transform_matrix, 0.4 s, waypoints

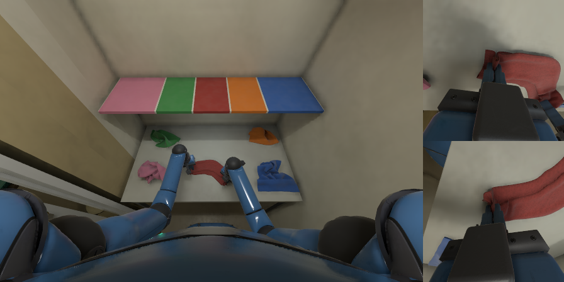R 415 -97 855, 4 4 -100, 68 73 5, 7. L 502 134 838, 3 -16 -99, 16 -97 16, 7. Base. Head 0 54. Camera 103 0 1697, 58 0 -81, 0 -100 0
right matrix: -0.730 0.683 0.037 0.415 0.684 0.729 0.036 -0.097 -0.003 0.051 -0.999 0.855; gripper: 0.007
left matrix: 0.986 0.162 0.031 0.502 0.165 -0.973 -0.160 0.134 0.004 0.163 -0.987 0.838; gripper: 0.007
base: 0.000 0.000 0.000
head: 0.001 0.948

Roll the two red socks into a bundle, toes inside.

right matrix: -0.767 0.641 0.020 0.428 0.641 0.767 0.013 -0.080 -0.008 0.023 -1.000 0.874
left matrix: 0.986 0.153 0.062 0.501 0.165 -0.932 -0.323 0.136 0.008 0.329 -0.944 0.840; gripper: 0.006
